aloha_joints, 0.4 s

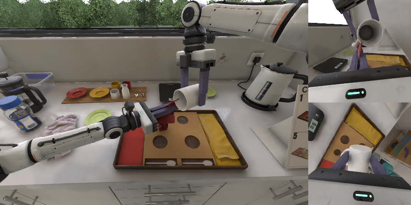R joints 113 18 -109 60 120 -107 106, 508 -168 193, -26 -9 -96, -88 -39 27, 76. L joints 60 32 -82 98 59 4 4, 532 -114 139, 40 -91 -1, -91 -40 -1, 4. Torso joints 335. Base. Head -3 39. Camera 156 -5 465, 78 -4 -63, -5 -100 0
[1.047, 0.551, -1.431, 1.715, 1.034, 0.064, 0.072, 0.03, 1.980, 0.308, -1.896, 1.042, 2.093, -1.868, 1.845, 0.59, 0.335, 0.000, 0.000, 0.000, -0.053, 0.680]

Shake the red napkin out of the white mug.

[0.927, 0.558, -1.313, 1.780, 1.003, -0.025, 0.020, 0.01, 1.993, 0.318, -1.889, 1.035, 2.094, -1.884, 1.837, 0.29, 0.335, 0.000, 0.000, 0.000, -0.054, 0.680]
